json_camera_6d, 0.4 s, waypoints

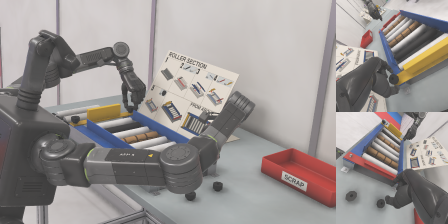R 129 138 1650, -5 94 33, -45 -32 84, 19, tips 15 23 124, 15 70 126, 7 43 74, -10 40 66, -22 39 59. L -146 -18 2109, -5 94 34, -63 -29 72, 26, tips 15 -18 124, 15 -76 126, 6 -44 74, -10 -40 66, -22 -39 60. Base. Camera 1598, 6 -94 -33
{"right": {"position": [0.129, 0.138, 1.650], "rotation": [-0.893, 0.105, -0.437, -0.446, -0.320, 0.836], "gripper": 0.019, "thumb": [0.015, 0.023, 0.124], "index": [0.015, 0.070, 0.126], "middle": [0.007, 0.043, 0.074], "ring": [-0.010, 0.040, 0.066], "little": [-0.022, 0.039, 0.059]}, "left": {"position": [-0.146, -0.018, 2.109], "rotation": [-0.777, 0.173, -0.605, -0.627, -0.293, 0.722], "gripper": 0.026, "thumb": [0.015, -0.018, 0.124], "index": [0.015, -0.076, 0.126], "middle": [0.006, -0.044, 0.074], "ring": [-0.010, -0.040, 0.066], "little": [-0.022, -0.039, 0.060]}, "base": [0.000, 0.000, 0.000]}

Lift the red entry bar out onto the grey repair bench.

{"right": {"position": [0.052, 0.122, 1.683], "rotation": [-0.800, 0.154, -0.579, -0.597, -0.293, 0.747], "gripper": 0.015, "thumb": [0.015, 0.026, 0.124], "index": [0.015, 0.065, 0.125], "middle": [0.007, 0.043, 0.073], "ring": [-0.010, 0.040, 0.065], "little": [-0.021, 0.039, 0.059]}, "left": {"position": [-0.146, -0.018, 2.109], "rotation": [-0.778, 0.173, -0.605, -0.627, -0.293, 0.722], "gripper": 0.027, "thumb": [0.015, -0.018, 0.124], "index": [0.015, -0.076, 0.126], "middle": [0.006, -0.044, 0.074], "ring": [-0.010, -0.040, 0.066], "little": [-0.022, -0.039, 0.060]}, "base": [0.000, 0.000, 0.000]}
